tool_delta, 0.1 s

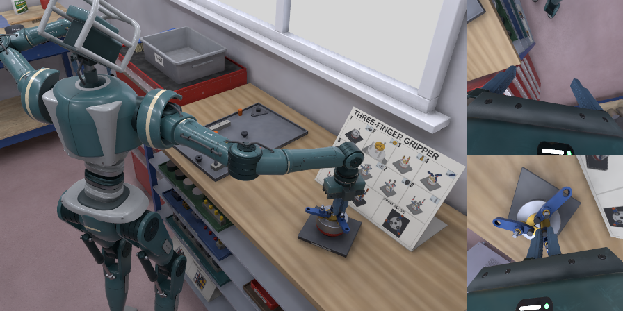R 314 917 944, 0 100 0, 98 1 18, 11. L -552 736 1522, 0 100 0, -100 0 -7, 110. Base. Camera 1023, -1 60 80, 100 1 0

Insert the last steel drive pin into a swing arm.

R500500503500500500489 B500500500
